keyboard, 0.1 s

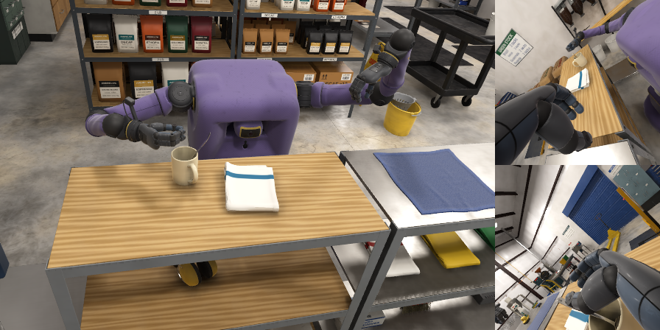R -149 573 932, 96 -2 29, 29 0 -96, 18, tips 16 23 106, 26 57 106, 7 57 106. L 418 511 1134, 0 100 -1, 84 0 54, 32, tips 17 -16 106, 26 -64 107, 7 -64 107. Camera 1743, 5 59 81, 100 -8 0

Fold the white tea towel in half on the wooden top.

R> r8 L> r7 x1
